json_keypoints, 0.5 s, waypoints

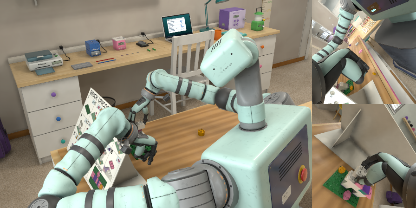R 616 -123 147, 1 1 -100, 35 94 2, 28, tips 13 18 105, 20 59 105, 6 59 105. L 349 99 211, -1 -3 -100, 26 97 -3, 0, tips 18 -37 67, 15 -40 105, 5 -37 63. Base. Camera -204 643 797, 61 -65 -45, -74 -67 -4
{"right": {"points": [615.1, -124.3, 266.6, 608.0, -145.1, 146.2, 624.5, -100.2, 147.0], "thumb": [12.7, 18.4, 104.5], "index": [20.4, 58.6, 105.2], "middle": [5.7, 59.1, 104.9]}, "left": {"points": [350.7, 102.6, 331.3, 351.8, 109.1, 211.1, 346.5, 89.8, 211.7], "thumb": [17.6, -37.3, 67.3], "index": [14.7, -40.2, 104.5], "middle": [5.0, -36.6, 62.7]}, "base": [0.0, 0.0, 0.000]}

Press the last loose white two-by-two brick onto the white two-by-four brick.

{"right": {"points": [615.6, -124.6, 256.0, 611.0, -138.5, 135.8, 622.2, -107.2, 136.3], "thumb": [13.6, 25.2, 102.7], "index": [20.0, 54.6, 104.4], "middle": [5.6, 56.1, 104.1]}, "left": {"points": [350.9, 102.5, 331.3, 352.0, 109.0, 211.0, 346.8, 89.7, 211.6], "thumb": [18.4, -37.6, 67.3], "index": [14.6, -40.1, 105.2], "middle": [5.0, -36.6, 62.6]}, "base": [0.0, -0.2, 0.000]}
